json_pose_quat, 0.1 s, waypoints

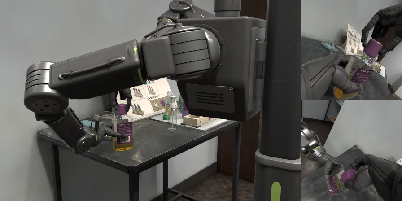R 430 -55 154, -1 1 -100, 100 1 -1, 26, tips 12 19 104, 20 58 105, 5 58 105, -8 36 47, -18 35 43. L 436 -55 61, -54 -79 -30, -80 59 -12, 38, tips 15 -11 105, 18 -62 106, 3 -61 105, -10 -60 102, -23 -57 92. Base. Camera -206 798 397, 51 -84 -20, -85 -52 -1
{"right": {"position": [0.430, -0.055, 0.154], "rotation": [0.005, -0.705, -0.709, 0.001], "gripper": 0.026, "thumb": [0.012, 0.019, 0.104], "index": [0.020, 0.058, 0.105], "middle": [0.005, 0.058, 0.105], "ring": [-0.008, 0.036, 0.047], "little": [-0.018, 0.035, 0.043]}, "left": {"position": [0.436, -0.055, 0.061], "rotation": [0.505, 0.333, -0.735, 0.307], "gripper": 0.038, "thumb": [0.015, -0.011, 0.105], "index": [0.018, -0.062, 0.106], "middle": [0.003, -0.061, 0.105], "ring": [-0.010, -0.060, 0.102], "little": [-0.023, -0.057, 0.092]}, "base": [0.000, 0.000, 0.000]}

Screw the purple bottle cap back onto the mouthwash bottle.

{"right": {"position": [0.432, -0.055, 0.153], "rotation": [-0.007, -0.782, -0.623, -0.002], "gripper": 0.012, "thumb": [0.015, 0.031, 0.101], "index": [0.018, 0.051, 0.103], "middle": [0.005, 0.052, 0.103], "ring": [-0.009, 0.036, 0.048], "little": [-0.018, 0.034, 0.043]}, "left": {"position": [0.436, -0.055, 0.062], "rotation": [0.505, 0.334, -0.734, 0.307], "gripper": 0.023, "thumb": [0.014, -0.043, 0.097], "index": [0.017, -0.047, 0.102], "middle": [0.004, -0.052, 0.103], "ring": [-0.010, -0.058, 0.102], "little": [-0.023, -0.056, 0.092]}}
